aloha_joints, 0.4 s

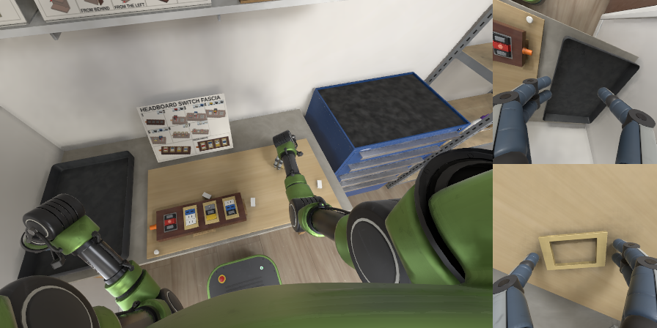R joints 9 17 68 -31 -57 -127, 603 -349 33, 0 0 -100, -62 78 0, 111, tips 0 -64 146, 12 64 147, -12 64 147. L joints 30 -7 139 -44 -101 -122, 334 465 292, 16 19 -97, -26 95 14, 70, tips 0 44 146, 12 -43 146, -12 -43 147. Torso joints 752. Base. Head -14 59. Camera 99 -16 922, 50 -12 -86, -24 -97 0
[0.519, -0.126, 2.431, -0.764, -1.756, -2.128, 0.55, 0.000, 0.044, 0.146, 0.012, -0.043, 0.146, -0.012, -0.043, 0.147, 0.152, 0.298, 1.179, -0.545, -0.999, -2.210, 0.88, 0.000, -0.064, 0.146, 0.012, 0.064, 0.147, -0.012, 0.064, 0.147, 0.752, 0.000, 0.000, 0.000, -0.243, 1.029]

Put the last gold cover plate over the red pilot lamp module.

[0.520, -0.126, 2.431, -0.764, -1.755, -2.128, 0.55, 0.000, 0.044, 0.146, 0.012, -0.043, 0.146, -0.012, -0.043, 0.147, 0.151, 0.300, 1.160, -0.552, -0.984, -2.198, 0.82, 0.000, -0.060, 0.146, 0.012, 0.059, 0.147, -0.012, 0.059, 0.147, 0.752, 0.000, 0.000, 0.000, -0.240, 1.029]
